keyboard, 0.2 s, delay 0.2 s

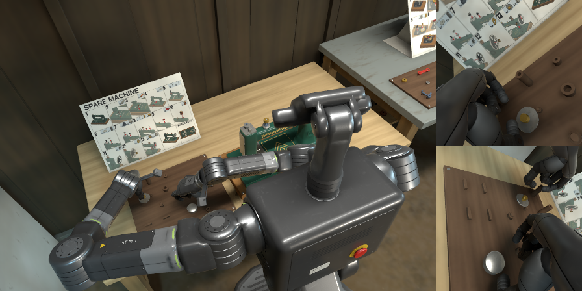R -182 988 609, 0 100 0, -97 0 23, 32, tips 15 14 109, 15 80 110, 7 43 74, -10 40 66, -21 39 60. L -373 979 664, 0 100 0, 37 0 -93, 15, tips 17 -26 106, 17 -69 107, 6 -43 74, -10 -40 66, -21 -39 60. Base. Camera 1036, -6 75 66, 100 8 0

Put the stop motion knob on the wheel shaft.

R> f5 x1 L> x1
